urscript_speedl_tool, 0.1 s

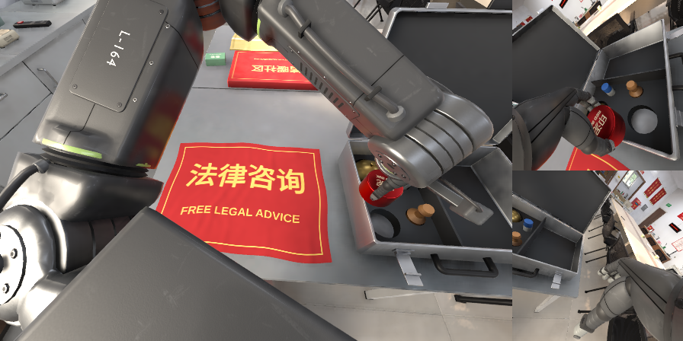R 536 211 -42, 0 100 0, 50 0 87, 81, tips 13 -10 103, 18 89 104, 3 89 105, -11 90 102, -24 88 86. L 237 320 190, -1 100 0, -74 -1 -68, 57, tips 12 -7 104, 21 -75 105, 5 -77 105, -8 -35 47, -18 -35 43. Base. Head 30 55. Camera 1242, 0 82 57, 100 0 0

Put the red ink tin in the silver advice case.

speedl(in_tool([0.000, 0.000, 0.000, 0.00, 0.00, 0.00]), a=5) # right
rq_move(0) # right
set_thumb([0.000, 0.000, 0.000]) # right
set_index([0.000, 0.000, 0.000]) # right
set_middle([0.000, 0.000, 0.000]) # right
set_ring([0.000, 0.000, 0.000]) # right
set_little([0.000, 0.000, 0.000]) # right
speedl(in_tool([0.072, -0.015, 0.166, 0.00, 0.00, 0.00]), a=5) # left
rq_move(122) # left
set_thumb([0.000, 0.000, 0.000]) # left
set_index([0.000, 0.000, 0.000]) # left
set_middle([0.000, 0.000, 0.000]) # left
set_ring([0.000, 0.000, 0.000]) # left
set_little([0.000, 0.000, 0.000]) # left
set_base([0.000, 0.000, 0.00])
set_head([0.00, 0.00])
